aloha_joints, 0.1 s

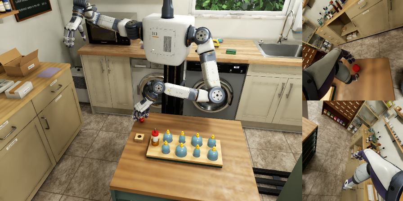R joints 73 101 -37 124 -83 84 -153, 379 -420 433, 0 0 -100, 100 0 0, 96, tips 15 -12 123, 21 106 124, 4 106 125, -13 107 122, -28 104 102. L joints 28 26 -61 116 22 -71 25, 415 -13 38, 0 0 -100, -71 70 0, 43, tips 15 -18 124, 23 -76 125, 6 -76 125, -10 -40 66, -21 -39 59. Torso joints 842. Base. Camera 1286 469 818, -75 -36 -55, -42 91 -2
[0.483, 0.452, -1.072, 2.028, 0.392, -1.232, 0.432, 0.45, 0.015, -0.018, 0.124, 0.023, -0.076, 0.125, 0.006, -0.076, 0.125, -0.010, -0.040, 0.066, -0.021, -0.039, 0.059, 1.268, 1.768, -0.643, 2.162, -1.444, 1.472, -2.674, 1.00, 0.015, -0.012, 0.123, 0.021, 0.106, 0.124, 0.004, 0.106, 0.125, -0.013, 0.107, 0.122, -0.028, 0.104, 0.102, 0.842, 0.000, 0.000, 0.000]

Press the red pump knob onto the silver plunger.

[0.472, 0.454, -1.074, 2.004, 0.393, -1.204, 0.425, 0.45, 0.015, -0.017, 0.124, 0.023, -0.076, 0.125, 0.006, -0.075, 0.125, -0.010, -0.040, 0.066, -0.021, -0.039, 0.059, 1.268, 1.769, -0.643, 2.162, -1.443, 1.472, -2.675, 1.00, 0.015, -0.012, 0.123, 0.021, 0.106, 0.124, 0.004, 0.106, 0.125, -0.013, 0.107, 0.122, -0.028, 0.104, 0.102, 0.842, 0.000, 0.000, 0.000]
